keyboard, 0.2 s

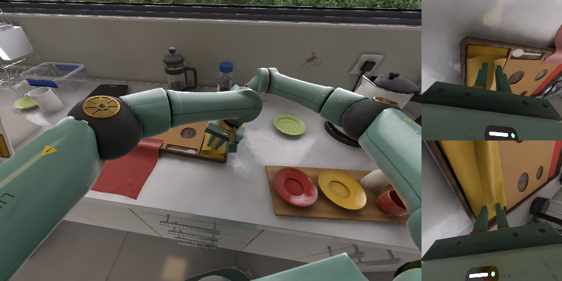R 64 415 535, -56 80 21, -78 -60 17, 18. L 10 417 356, -35 92 16, -91 -37 19, 18. Base. Head -12 48. Camera 454, 0 74 67, 100 0 0

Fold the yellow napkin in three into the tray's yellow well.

L> w2
